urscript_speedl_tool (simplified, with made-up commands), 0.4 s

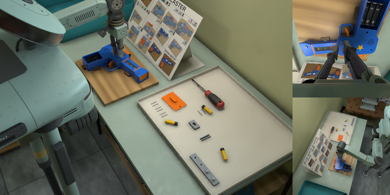R -140 903 1183, -1 100 0, -60 -1 80, 15. Base. Camera 1004, -2 71 71, 100 3 0

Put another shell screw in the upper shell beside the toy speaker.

speedl(in_tool([0.011, -0.074, -0.002, 0.01, 0.01, -0.34]), a=5)
rq_move(217)
set_base([0.000, 0.000, 0.000])
